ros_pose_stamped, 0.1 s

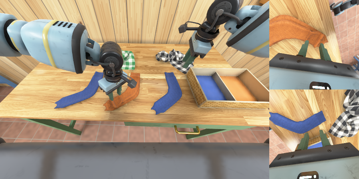R 571 -253 957, 8 6 -99, 97 -22 7, 37. L 434 96 866, -9 11 -99, -74 66 14, 38. Base. Head 0 55. Camera 204 0 1244, 57 0 -82, 0 -100 0
right_pose: {position: {x: 0.5715, y: -0.2530, z: 0.9572}, orientation: {x: 0.779, y: 0.625, z: 0.050, w: 0.003}}
right_gripper: {position: 0.0370}
left_pose: {position: {x: 0.4344, y: 0.0956, z: 0.8656}, orientation: {x: 0.409, y: -0.910, z: -0.067, w: 0.017}}
left_gripper: {position: 0.0375}
base: {forward: 0.0000, left: 0.0000, turn_left: 0.000}
head: {pan: 0.001, tilt: 0.960}

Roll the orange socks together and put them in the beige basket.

right_pose: {position: {x: 0.5598, y: -0.2343, z: 0.9537}, orientation: {x: 0.794, y: 0.603, z: 0.073, w: 0.000}}
left_pose: {position: {x: 0.4322, y: 0.0986, z: 0.8672}, orientation: {x: 0.479, y: -0.875, z: -0.060, w: 0.014}}
base: {forward: 0.0001, left: 0.0000, turn_left: 0.000}
